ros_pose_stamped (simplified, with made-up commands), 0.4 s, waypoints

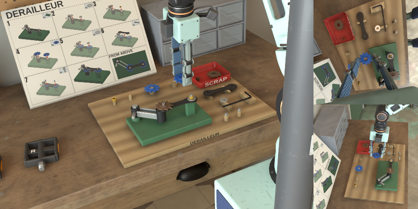R 524 22 990, 10 0 -100, -100 0 -10, 47. Base. Camera -425 452 1555, 79 -29 -53, -40 -91 -9
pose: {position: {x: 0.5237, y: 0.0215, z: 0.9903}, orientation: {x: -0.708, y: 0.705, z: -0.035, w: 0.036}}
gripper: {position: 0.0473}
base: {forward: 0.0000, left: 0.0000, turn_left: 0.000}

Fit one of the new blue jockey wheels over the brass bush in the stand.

pose: {position: {x: 0.4465, y: 0.0357, z: 1.0000}, orientation: {x: -0.706, y: 0.704, z: -0.052, w: 0.053}}
gripper: {position: 0.0399}
base: {forward: 0.0000, left: -0.0001, turn_left: 0.000}
